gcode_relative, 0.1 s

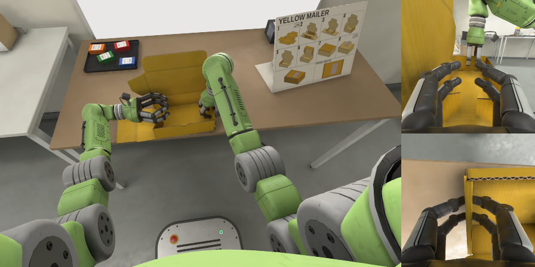R 561 -116 777, 10 2 -100, -5 100 1, 3, tips 18 -9 141, 18 10 141, -18 10 143, -18 -9 142. L 571 65 834, 4 -100 -2, -100 -4 -2, 26, tips 19 21 147, 18 -21 147, -18 -21 147, -18 22 147. Base. Camera 97 -9 1429, 49 -7 -87, -13 -99 0

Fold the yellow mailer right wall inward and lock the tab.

T1 G91 G1 X0.3 Y0.0 Z4.4 A0.0 B0.0 C0.0 S2.5
T1 M100 (thumb) 0.0 -3.1 1.0
T1 M100 (index) 0.0 6.1 2.2
T1 M100 (middle) 0.0 7.1 3.2
T1 M100 (ring) 0.0 -6.7 2.7
T2 G91 G1 X0.0 Y0.0 Z0.0 A0.0 B0.0 C0.0 S25.8
